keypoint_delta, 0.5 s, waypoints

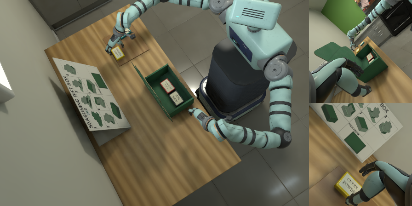R -323 1248 761, 0 100 0, -86 0 -52, 67, tips 12 -1 105, 18 79 105, 3 79 106. L 95 1175 338, -15 98 14, 68 21 -70, 36, tips 13 -15 104, 18 -63 105, 3 -64 105. Base. Camera 2190, -8 94 33, 100 9 0

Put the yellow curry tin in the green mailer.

R501538498501500503495500497t500500500i500500500m500500500 L500500499503502497497500504t500500499i500500500m500500500 B500499500
